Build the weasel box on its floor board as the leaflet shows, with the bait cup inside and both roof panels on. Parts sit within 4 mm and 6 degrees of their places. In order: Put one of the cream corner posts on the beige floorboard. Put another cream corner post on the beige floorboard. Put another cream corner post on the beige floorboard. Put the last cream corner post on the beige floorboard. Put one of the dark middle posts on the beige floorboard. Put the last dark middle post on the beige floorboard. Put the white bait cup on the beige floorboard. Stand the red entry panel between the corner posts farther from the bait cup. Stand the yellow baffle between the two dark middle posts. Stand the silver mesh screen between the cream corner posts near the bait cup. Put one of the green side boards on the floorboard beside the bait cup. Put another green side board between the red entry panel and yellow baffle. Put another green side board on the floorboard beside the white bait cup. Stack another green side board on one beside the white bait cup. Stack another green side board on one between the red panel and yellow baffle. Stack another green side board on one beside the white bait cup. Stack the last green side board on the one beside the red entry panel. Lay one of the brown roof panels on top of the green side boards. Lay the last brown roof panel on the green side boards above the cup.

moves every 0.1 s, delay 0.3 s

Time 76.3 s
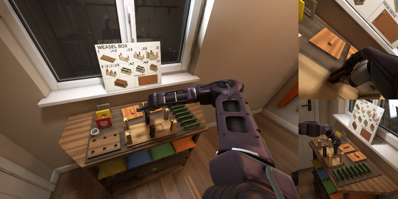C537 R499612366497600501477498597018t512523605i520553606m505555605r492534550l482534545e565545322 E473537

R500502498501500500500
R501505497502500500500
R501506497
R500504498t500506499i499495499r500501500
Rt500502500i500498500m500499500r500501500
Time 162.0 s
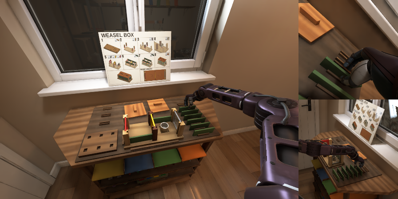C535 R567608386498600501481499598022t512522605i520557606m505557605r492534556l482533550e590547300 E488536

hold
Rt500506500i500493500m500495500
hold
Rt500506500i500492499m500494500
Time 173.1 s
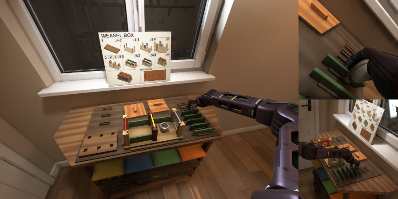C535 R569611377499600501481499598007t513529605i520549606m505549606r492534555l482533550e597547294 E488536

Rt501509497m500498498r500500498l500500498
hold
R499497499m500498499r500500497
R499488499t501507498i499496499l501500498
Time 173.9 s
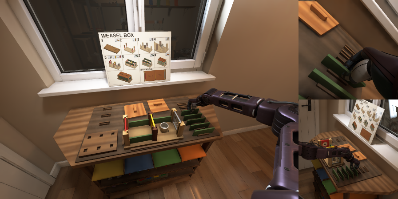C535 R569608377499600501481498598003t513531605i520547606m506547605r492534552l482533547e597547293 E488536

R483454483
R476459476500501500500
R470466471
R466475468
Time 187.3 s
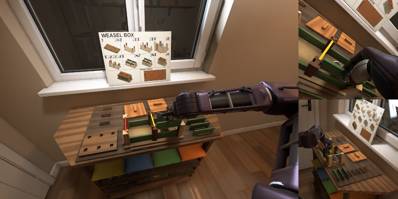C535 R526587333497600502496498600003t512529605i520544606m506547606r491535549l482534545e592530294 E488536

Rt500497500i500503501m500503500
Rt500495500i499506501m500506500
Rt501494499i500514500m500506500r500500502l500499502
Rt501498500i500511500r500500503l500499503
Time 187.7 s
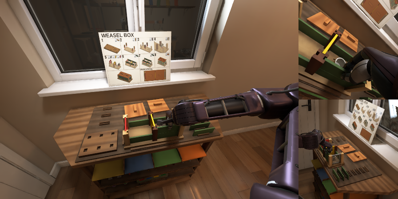C535 R526594333497600502496497600005t512528605i520544606m506547606r491535549l482534545e591532296 E488536

Rt501501500i501507499r500500503l501499503
Ri500500499r500500503l501500503
R499494499i500498499
R499485499
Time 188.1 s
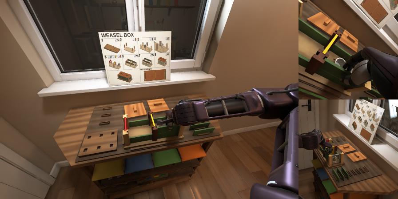C535 R526594332497600502496497600018t512523605i519554607m506553606r492535551l482533547e591532296 E488536

R506481503t500498500i500502500m500503500r500500501l500500501
R520483511500499500500
R535489519500497500500r500499501
R545495524500495500500
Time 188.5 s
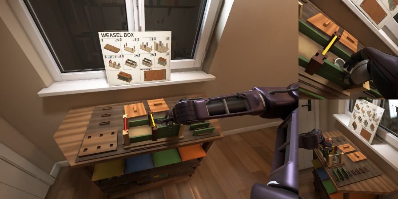C535 R526591332497600502495497600016t513525605i519554606m506554606r492535554l482533549e592531295 E488536

R549501526500495499500
R549503527500495499500
R548505527500495498500
R549507527500495499500
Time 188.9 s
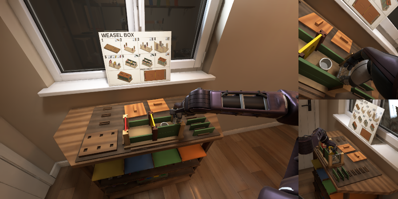C535 R538587339497600502492498600021t513523605i520556606m506556606r492534555l482533550e601536286 E488536

R547515525500496499500
R544524523501496499500
R535531518
R522533511
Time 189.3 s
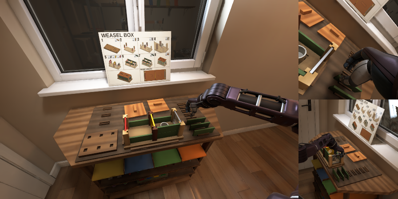C535 R558589350498600501485499599021t513523605i520556606m506557606r492534555l482533550e608543278 E488536

R510526505
R503514501
hold
hold
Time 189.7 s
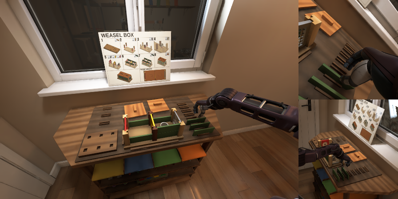C535 R572600358498600501481498598021t513522605i520556606m506557606r492534555l482533550e609547276 E488536

hold
R498507499500499500500
R498515499
R498518499
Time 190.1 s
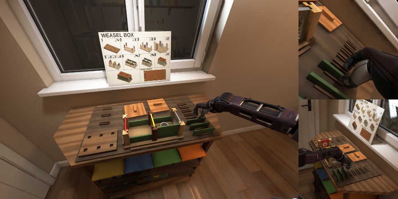C535 R573604358498600502481498598021t513522605i520556606m506557606r492534555l482533550e609548276 E488536

R499514499
R499507498
R499502499
hold
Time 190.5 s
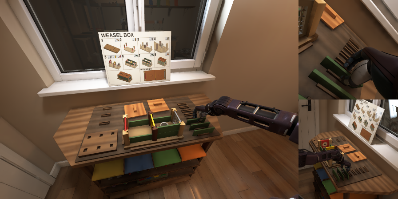C535 R573609358498600502480498598021t513522605i520556606m506557606r492534555l482533550e608549277 E488536

Rt500507500i500493500m500494500
hold
Rt500507499i500493499m500494499
Rt500506499i500493499m500494499
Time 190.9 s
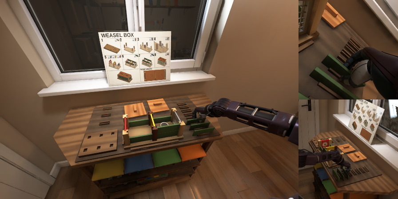C535 R573610358498600502480498598021t513523605i520556606m506556606r492534555l482533550e608549277 E488536

Rt500505500i500494500m500495500
Rt500499500i500499500m500495500
Rt500502499i500498499m499499500
Rt501507497i499496498m499499498r500500498l500500498
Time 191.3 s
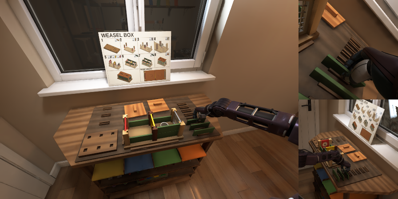C535 R573610358498600502480498598005t513530605i520548606m506548605r492534555l482533550e608549277 E488536

R499498499i499497499
R499489499t501508498i499496499m500498499r500500497l501500498
R499477499l501500498
R496465498t500506498r500500498
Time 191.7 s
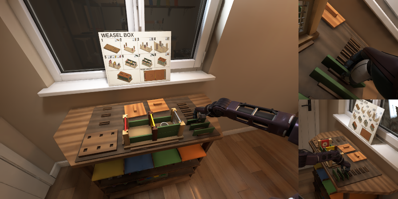C535 R573610358498600502480498598004t513530604i520547606m505547605r492534554l482533549e608549277 E488536

R492459496m500497499r500500498l500500498
R484454494499500499500
R476454491
R466460487
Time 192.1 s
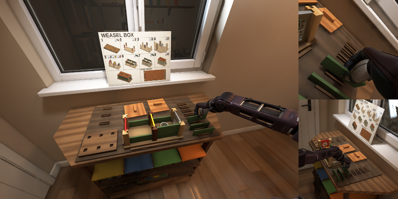C535 R572600358498600502480498598003t512531604i520547606m505548605r492534552l482533547e609548276 E488536

R458467483
R453475481e491482512
R452482480
R450487479500501500500
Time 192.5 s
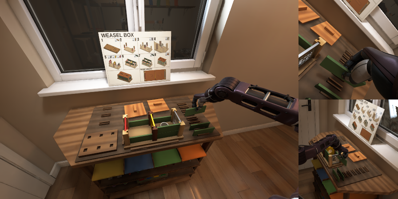C535 R562584354499600501481499598003t512531604i520546606m505547605r492534550l482533546e608544277 E488536

R449491478
R449494478
R448496478e474478524
R448498479e469470523
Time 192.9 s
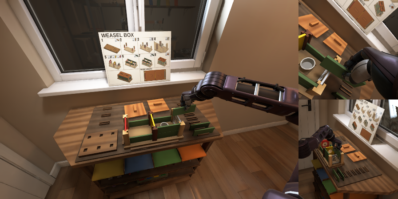C535 R543577346499600502482498598003t512531604i520546606m505548605r492534550l482533546e604537283 E488536

R448498479500500501500e462464521
R448498479500501501500e457464520
R448498478e451465517
R448499478e446467515
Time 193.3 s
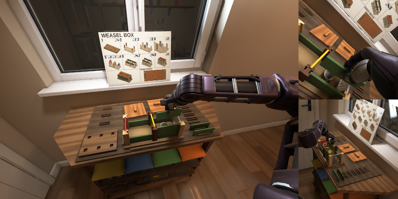C535 R522576337499600502482498598003t512531604i520546606m505548605r492534550l482533546e593528292 E488536

R450501480e448475513
R460507485
R473514490
R487514495
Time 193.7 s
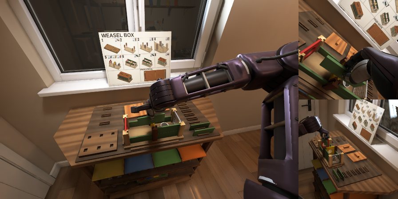C535 R502575328499600502483498598003t512531604i520546606m505548605r492534550l482533546e573514300 E488536

R495510498
R499504499500500500500t502506498m500496498r500501499l500501499
hold
hold
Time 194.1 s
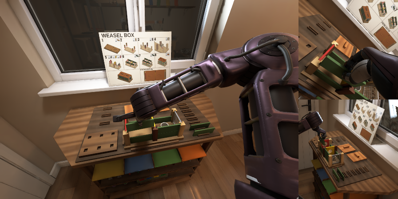C535 R493580325499600502483498598003t512531604i520546606m505548605r492534550l482533546e560512304 E488536

hold
R499501500502501502500
R499502501504502504500
R500502501504501503500
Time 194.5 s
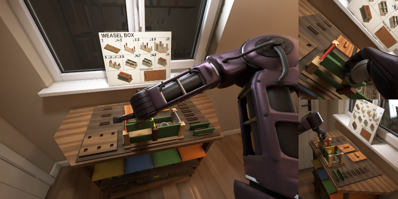C535 R493581325499600501483498598003t513531604i520546606m506547605r492534550l482534545e559512305 E488536

R500502500
hold
hold
Rt500506499m499497499r500501500
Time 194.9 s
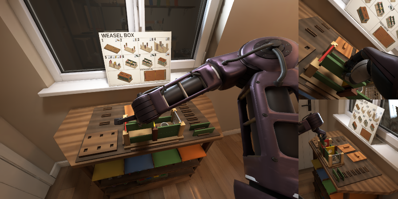C535 R493582326495600506484494599003t513531604i520546606m506547605r492534550l482534545e560513305 E488536

hold
hold
R499501500
R499502500499500500500
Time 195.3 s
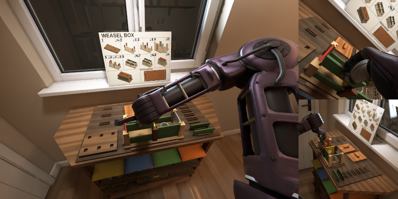C535 R493582326495600506484494599003t513530604i520546606m505547605r492535550l482534545e560514306 E488536

R499502499
R499502499
R499502499
R500503499
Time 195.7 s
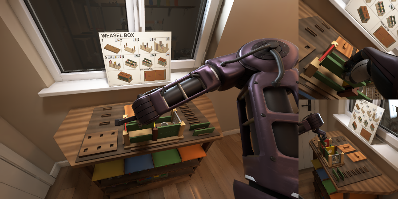C535 R493583326495600505484494599003t512530605i520546606m505547605r492535550l482534545e560514306 E488536

R500502499
hold
hold
R499495500499500503500
